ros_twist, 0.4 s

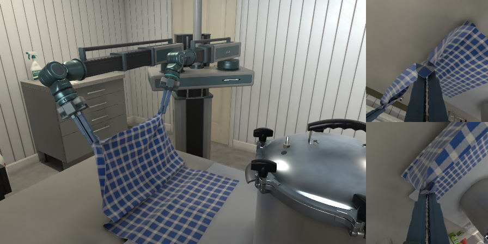R 733 -542 254, 31 43 -85, -5 90 44, 3. L 481 -283 254, 41 -33 -85, 14 94 -30, 3. Camera 1536 -403 597, -92 18 -35, 20 98 -1

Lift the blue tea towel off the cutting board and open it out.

right_twist: {linear: {x: -0.126, y: -0.122, z: 0.000}, angular: {x: -0.18, y: -0.26, z: 0.49}}
right_gripper: {position: 0.006}
left_twist: {linear: {x: -0.119, y: -0.125, z: 0.002}, angular: {x: -0.11, y: 0.09, z: -0.05}}
left_gripper: {position: 0.005}
